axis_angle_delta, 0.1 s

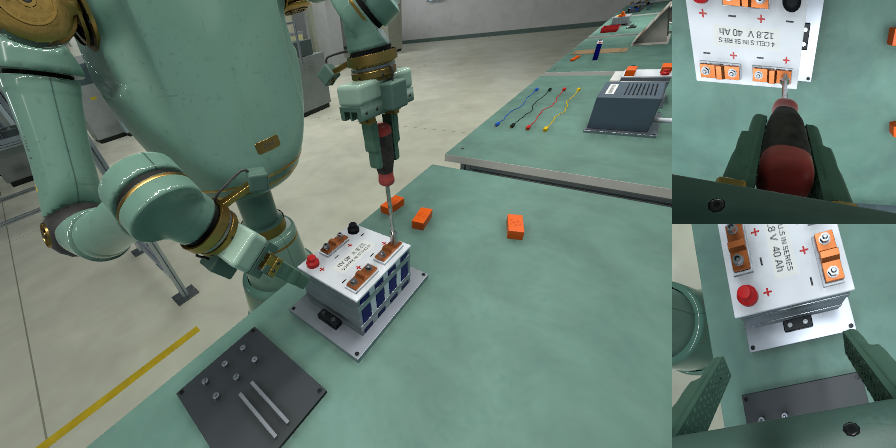R 346 -170 200, 1 50 -86, 100 -1 0, 94. L 404 45 305, 8 -1 -100, 14 99 1, 30. Base. Camera 680 -335 504, -61 55 -57, 73 66 -15

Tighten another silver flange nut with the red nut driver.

right position: 0.0 0.0 0.0
left position: 0.0 -0.2 -0.1; rotation: 0.09 0.00 -1.00 28.6; gripper: 2.0
